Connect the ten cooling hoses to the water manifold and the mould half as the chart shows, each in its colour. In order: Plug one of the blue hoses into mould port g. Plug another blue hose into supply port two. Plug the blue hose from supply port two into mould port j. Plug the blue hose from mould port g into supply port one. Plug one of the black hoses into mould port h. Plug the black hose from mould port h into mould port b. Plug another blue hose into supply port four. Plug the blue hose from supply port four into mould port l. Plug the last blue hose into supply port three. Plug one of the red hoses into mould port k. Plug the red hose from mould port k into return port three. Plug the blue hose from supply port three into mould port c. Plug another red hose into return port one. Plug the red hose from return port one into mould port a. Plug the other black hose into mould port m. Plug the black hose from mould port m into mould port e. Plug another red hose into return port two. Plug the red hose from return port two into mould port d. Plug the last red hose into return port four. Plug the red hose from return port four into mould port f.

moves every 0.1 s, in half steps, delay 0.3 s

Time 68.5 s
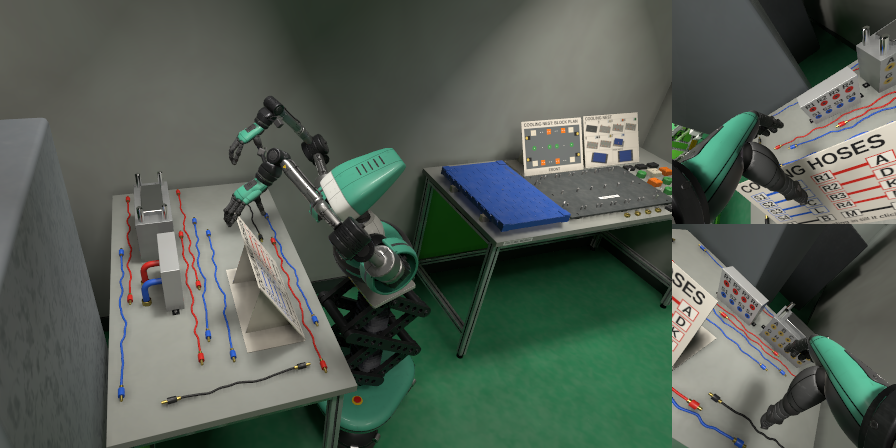C534 R437722677499600500410500456096t515488623i521606624m504606625r487607622l472604602e499734733 L446724580500600500589500545096t515512623i521394624m504394625r487393622l472396602e527709538

hold
R502494501 L502494501
R504484501e499488502 L504484501e488502497
R506470502499500502500e501474504 L505468504499500502500e482498497
R505458504e506460508 L505456504e484486499
R505450504e509446505 L506450502e488478507
R504442501e512436501 L504442501e490474512
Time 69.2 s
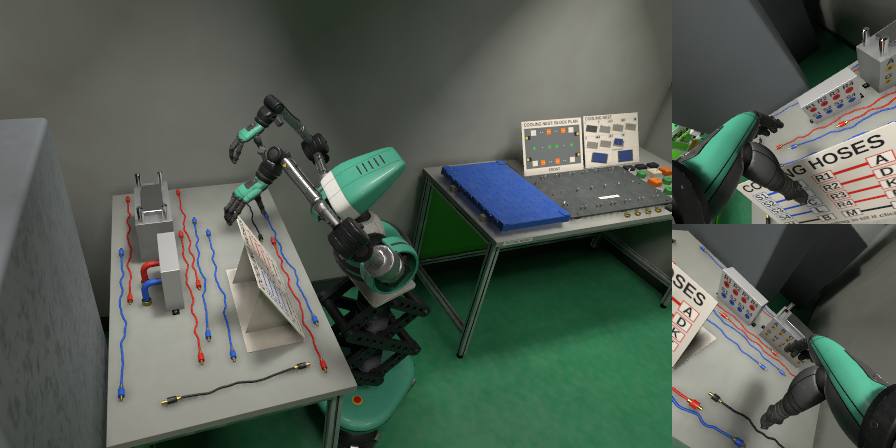C534 R437719678499600500410499456096t515488623i521606624m504606625r487607622l472604602e499731733 L447720580500600500589500545096t515512623i521394624m504394625r487393622l472396602e525709538

R501448498e512440501 L500450500e492472512
R499456498e512446503 L498456499e497470510
R498460499e509450505 L499460498e498470508
R499456502e509450505 L500456500e500468508
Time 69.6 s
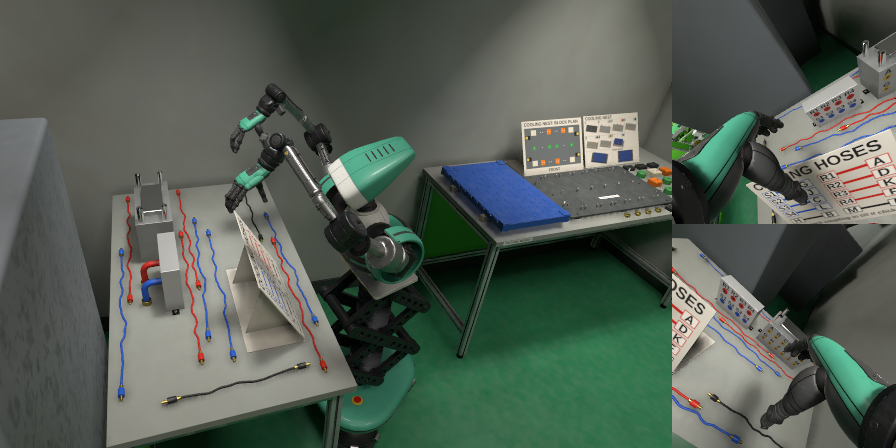C534 R438707678499600500411499455096t515488623i521606624m504606625r487607622l472604602e502719733 L448708581499600500589501545096t515512623i521394624m504394625r487393622l472396602e523703540

R500456500e509448505 L500456500e499468510
R500456500e510448503 L500456500e499468510
R500460500e507452504 L498462499e500470508
R498460499e507454504 L498462499e500468508
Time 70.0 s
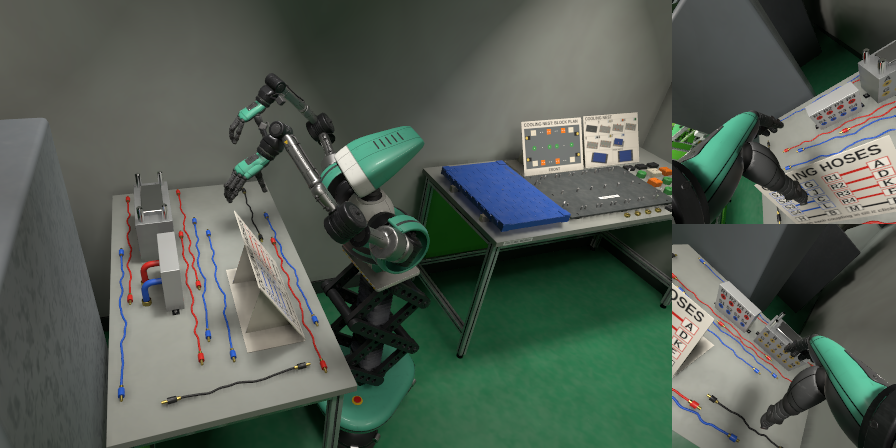C534 R438699678499600500410499455096t515488623i521606624m504606625r487607622l472604602e503708734 L448700581499600500589500545096t515512623i521394624m504394625r487393622l472396602e523697542

R499458498e508450502 L498460499e499468510
R498458499e508450502 L500460500e499470510
R500460500e506452502 L501460498e497472510
R498462499e504454501 L499460498e497472510
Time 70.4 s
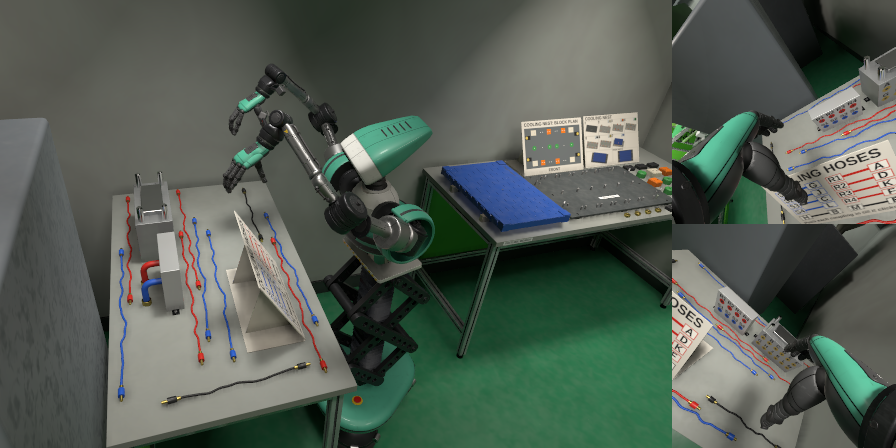C534 R438689678499600500410499455096t515488623i521606624m504606625r487607622l472604602e505697734 L447691581500600500589500545096t515512623i521394624m504394625r487393622l472396602e522690544

R499464498e504456501 L496464499e495474509
R499466498e501458502 L496468499e493478508
R498474499501500498500e498464506 L498476499501500498500e493484504
R498484499 L499486498e491498503
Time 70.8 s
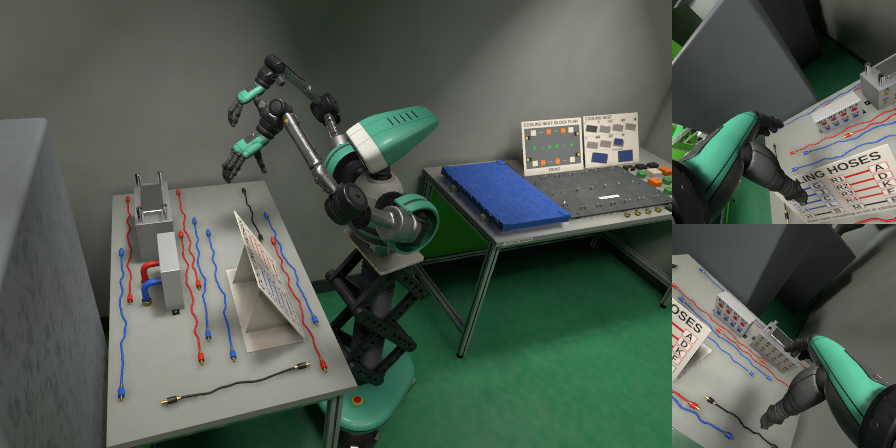C534 R437682678499600500411499455096t515488623i521606624m504606625r487607622l472604602e506687735 L447684580499600500589501545096t515512623i521394624m504394625r487393622l472396602e522684546

R498496499 L498496499e490508505
hold
hold
hold
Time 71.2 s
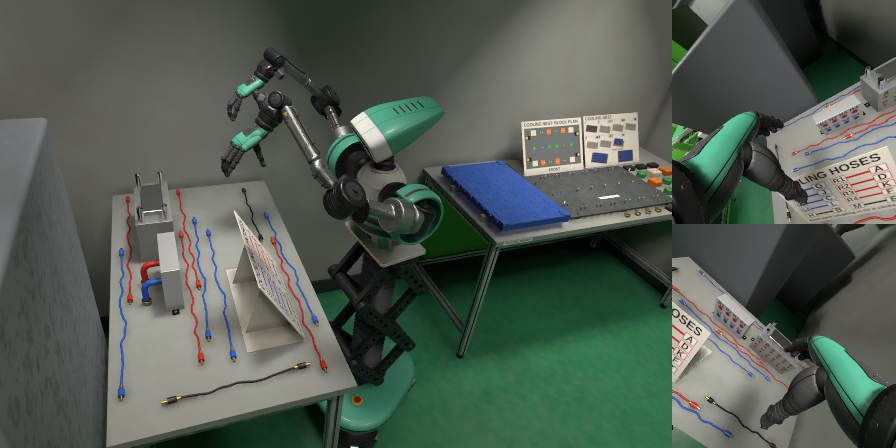C534 R437679677500600500411500455096t515488623i521606624m504606625r487607622l472604602e506682736 L447681580500600500589500545096t515512623i521394624m504394625r487393622l472396602e520683547

hold
R512498474t500505501i500495501m500495500r500495500l500497502
R518504447t500510501i500490501m500489500r500489500l500492504
R523520421t500511501i500488501m500488500r500488500l500491504
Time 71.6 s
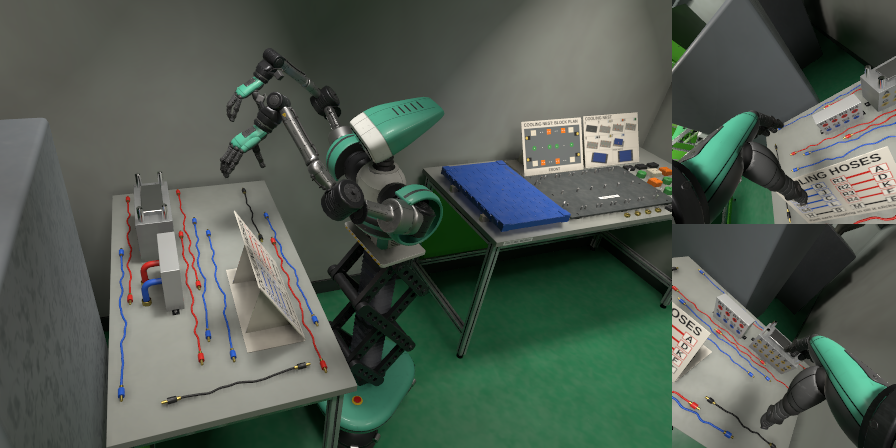C534 R437679677500600500410500455096t515488623i521605624m504606625r487607622l472604602e506682735 L446681580500600500589500545096t515512623i521394624m504394625r487393622l472396602e520684547

R525536409t500513500i500488500m500488500r500488500l501492504
R522558411t500512500i500489500m500488500r500488500l501494503
R518572420t500512500i500489500m500488500r500488500l500491502
R514580425t500513500i500489500m500488500r500488500l500490502
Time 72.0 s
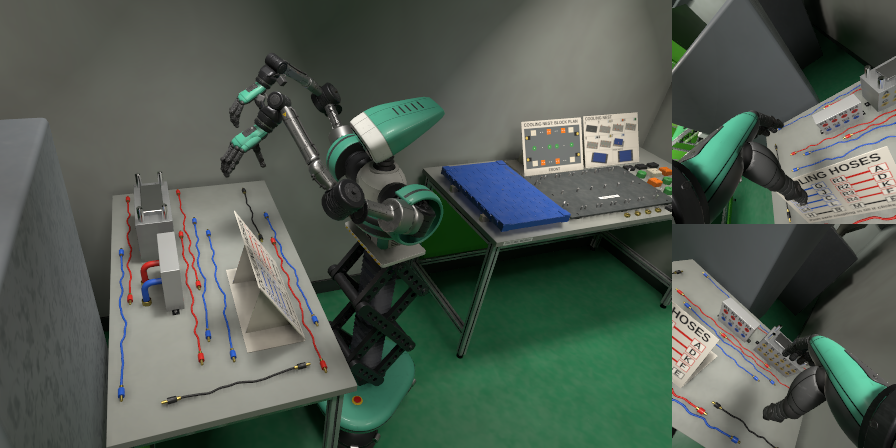C534 R441683663500600501411500455077t515501624i521592626m504593625r488593622l472595607e507677733 L446681580500600500589500545096t515512623i521394624m504394625r487393622l472396602e520683548

R511582426t500512500i500489500m500488500r500488500l500489500
R511584426t500510500i500488500m500488500r500488500
R512584424t500509500i500494500m500495500r500495500l499497498
R514582425t500502500i500494500m500495500r500495500l499494499
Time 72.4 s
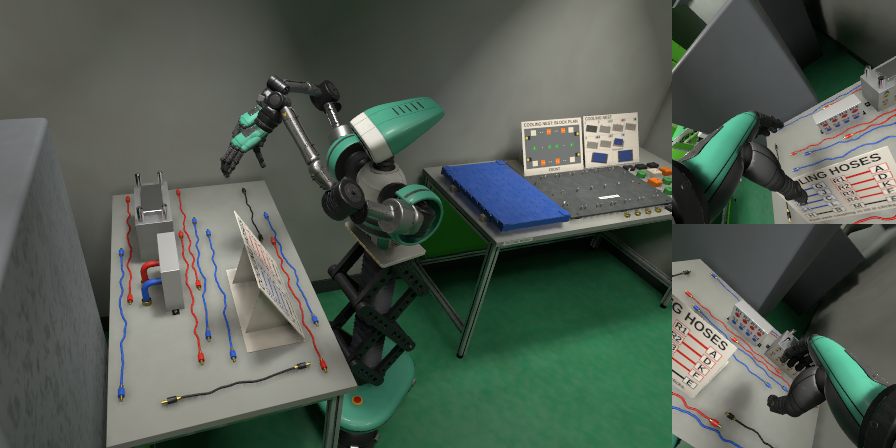C534 R444701645500600501411500455043t515518624i521576626m504576625r488576622l473580611e504674730 L446680580500600500589500545096t515512623i521394624m504394625r487393622l472396602e520683548

R513578429t500503500m500497500l500495500
R511566441t500503499i500496499m500498499l500494500
R507548456t501514497i500492498m500496499
R502526478t500501500i500499500m500499500
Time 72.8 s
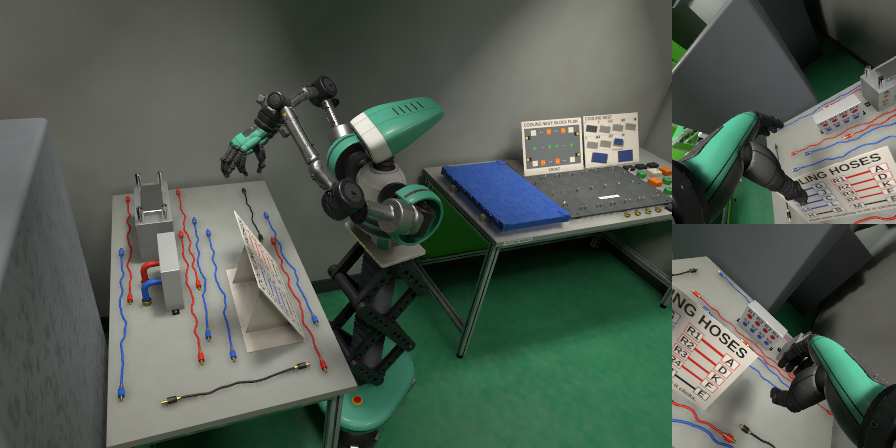C534 R446718630500600501411500455031t515523624i521569626m504569625r488569622l472574609e501667722 L446680580500600500589500545096t515512623i521394624m504394625r487393622l472396602e520683548

Rt500506499i500497500m500498500
R502500501t499494502i500504501m500501501
Rt500496501
hold
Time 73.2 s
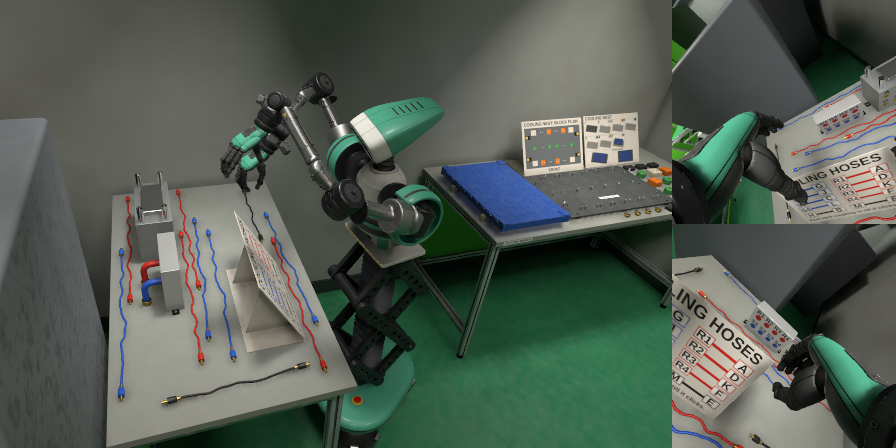C534 R446723626500600501411500455022t515529623i521565625m504567625r488569622l472571609e498664717 L446681580500600500589500545096t515512623i521394624m504394625r487393622l472396602e520683548

Lr500502500
Ri500501500 Li501500500m501500500r500520501l501508504
Li502500500r501552487l503537506
Li502500500m502500500r502562457l507561486
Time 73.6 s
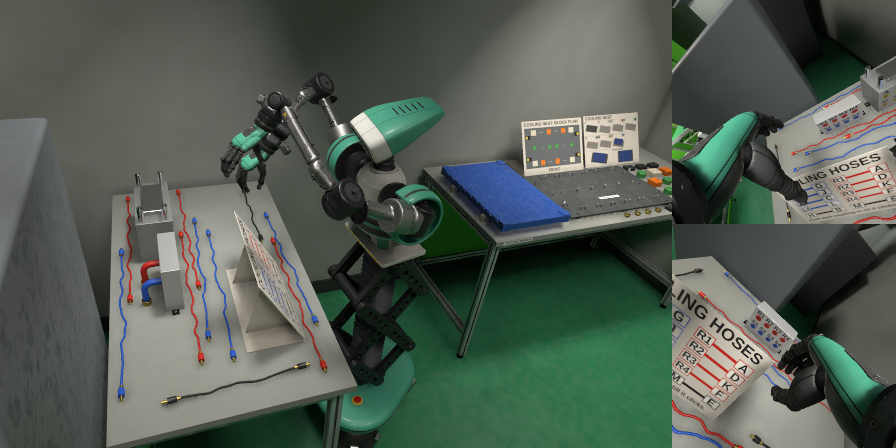C534 R447723626500600500411500455027t515525624i521568625m504568626r488569622l472571609e499664717 L446680580500600500589500545096t515512623i521394624m504394625r487394622l472396602e520683548

Lr502542447l506553460
Lr502514461l505526456
Lr501501487l501504474
Lr500500498l500500492
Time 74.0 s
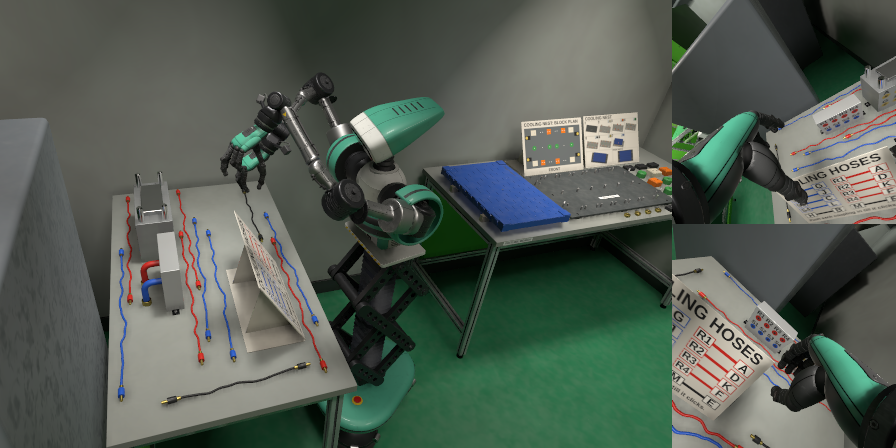C534 R447723626500600500411500455028t515525624i521568625m504568626r488569622l472571609e499664717 L446680580500600500589500545096t515512623i523394624m506394625r490460575l479461579e520683548

Lt500498501i501506501m500503500r500500497l500500495
L502500501503506505500t500492501i501511501m500508500e510500482
L502498499505514512500t500489501i500514501m500512500e517500465
L504498495508522517500t500488501i500512500m500512500e526508447
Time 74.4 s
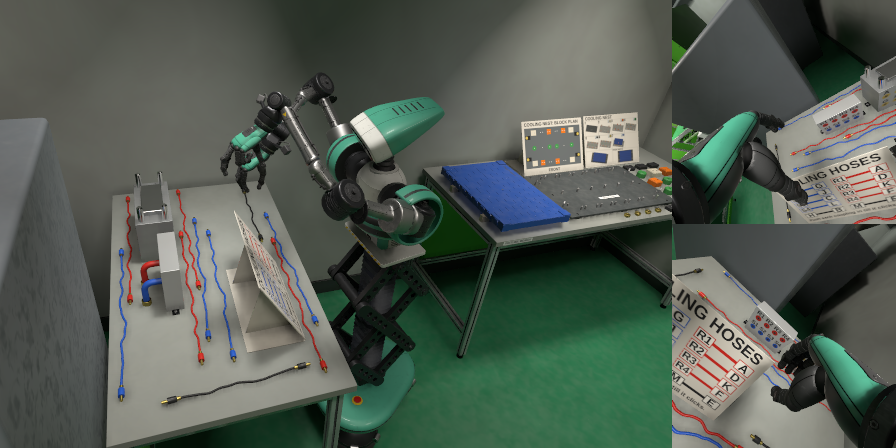C534 R447723626500600500411500455028t515525624i521568625m504568626r488569622l472571609e499664717 L446680580500600500589500545096t515512623i523396625m506394625r490460568l479461563e520683548

L506500495508528521500t500488500i500511500m500512500e528516441
L505500497510530522500t500488500i500511500m500512500
L503500497513530520500t500488500i500512500m500512500
L502498499511526518500t500488500i500512500m500512500
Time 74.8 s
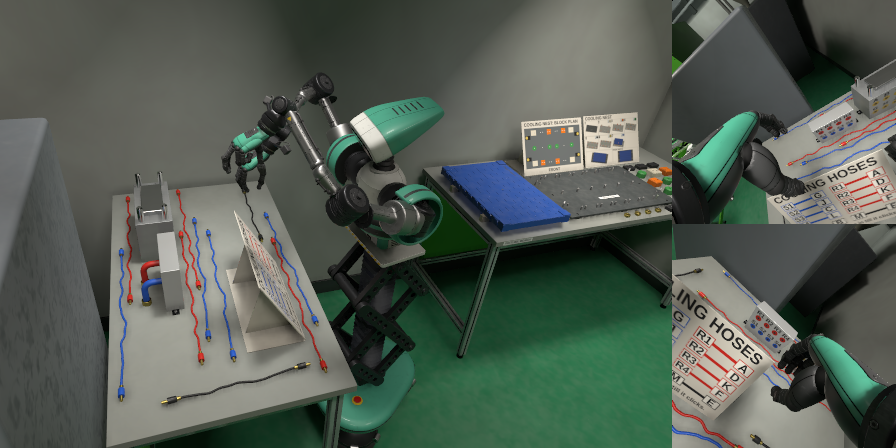C534 R447723626500600500411500455028t515525624i521568625m504568626r488569622l472571609e499664717 L447680580490599505594508533072t515498625i524413626m506409625r490460566l479461560e524685538

L502500499509522513500t500489500i500511500m500512500
L502500499507518511500t500490500i500506500m500511500
L501500498509516511500t500492500i500504500m500505500
L501502498510518509500t500497500m500503500
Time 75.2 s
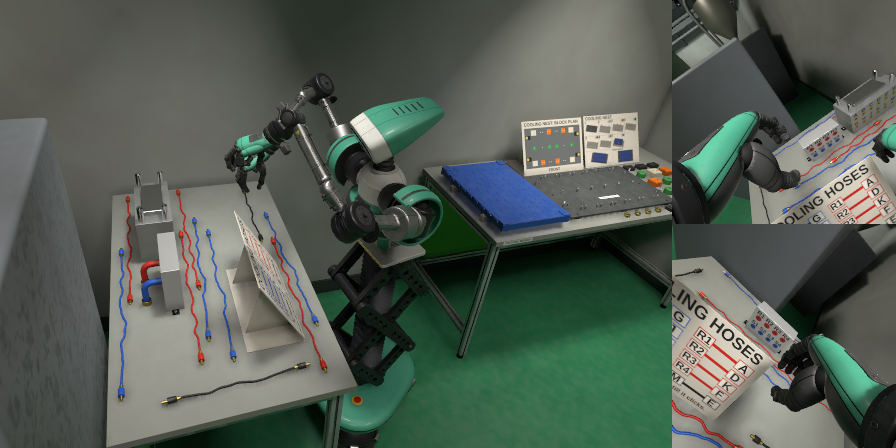C534 R447723626500600500411500455028t515525624i521568625m504568626r488569622l472571609e499664717 L447680580479597515597518515042t515483625i524428626m506425625r490460566l479461560e527692530

L501500496508516509500t500501500
L501500498505510506500t500495499i500504499m500505499r500499499l500499499
Lt500498500i500500499m500501500r500499500
Li500499500
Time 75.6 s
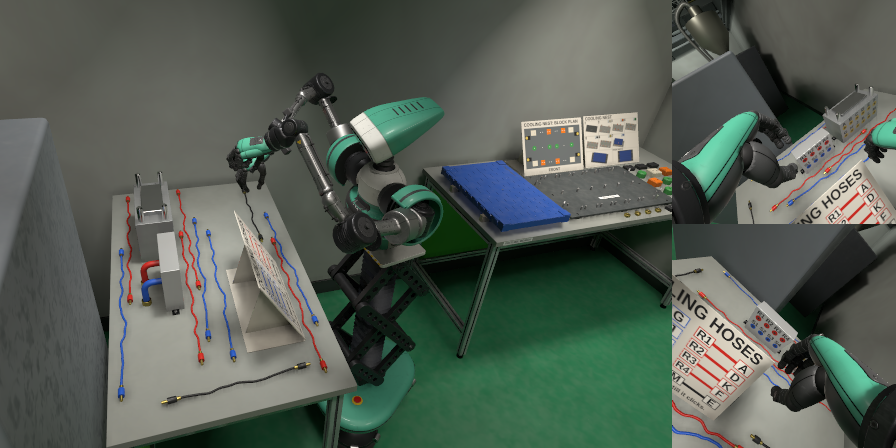C534 R447723626500600500411500455028t515525624i521568625m504568626r488569622l472571609e499664717 L447681580475594524597525505031t515477625i524432626m506431625r490460566l479461560e529698526

Lr500500501
hold
B502495494
B505487482
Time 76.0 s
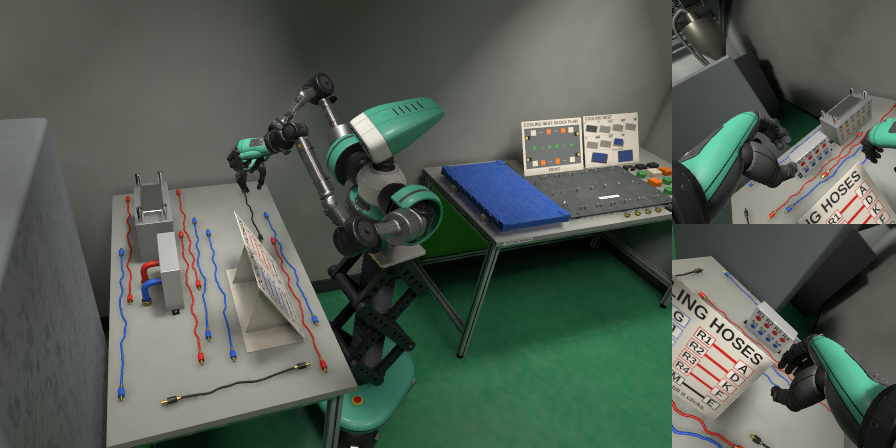C534 R447723626500600500411500455028t515525624i521568625m504568626r488569622l472571609e499664717 L447681580474593525597526504028t515475625i524432625m506432625r490459566l478460559e529698525

B508477469
B510468457
B513459446
B515453436
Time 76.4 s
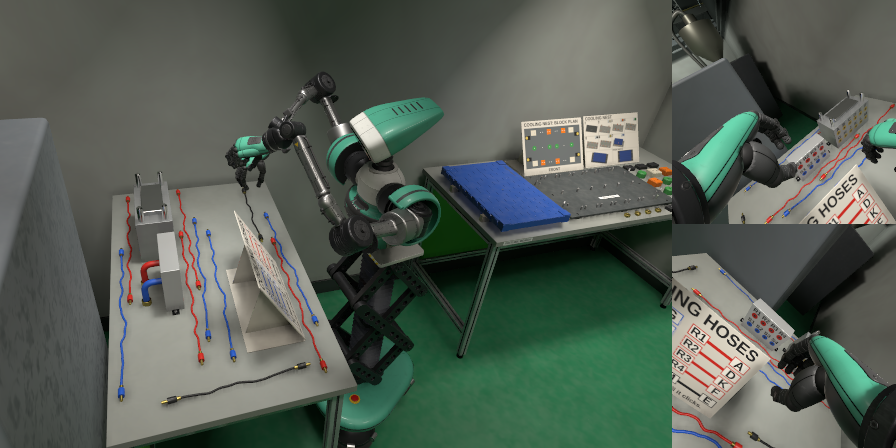C534 R443723636499600501408500461028t515525624i521568625m504568626r488569622l472571609e499664723 L440680591476593527597526498029t515475625i524431625m506432625r490460566l478460559e521699530

B516447428
L502498502 B517443423
B518441420
B518440419
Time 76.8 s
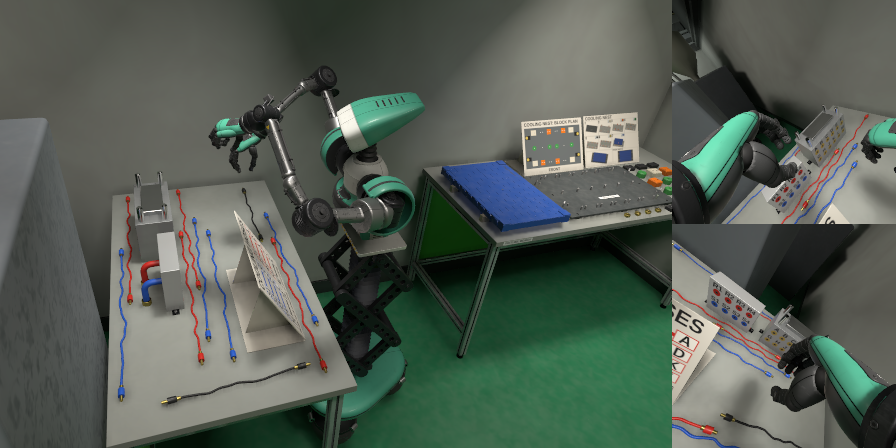C534 R433723670500600500403500476028t515525624i521568625m504568626r488569622l472571609e504664747 L422681625481593530595525482029t515475625i524431625m506432625r490460566l478460559e491699554

B517441421
B516444426
B515450432
B514456440
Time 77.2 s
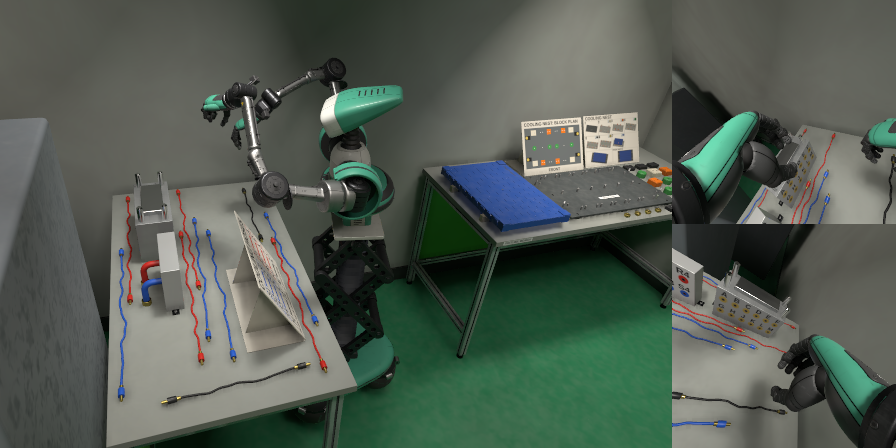C534 R429723718500600500400500499028t515525624i521568625m504568626r488569622l472571609e516664777 L409681677488593533589525461029t515475625i524431625m506432625r490460566l478460559e460698591

B512464451
B510472463
B507482475
B503492488
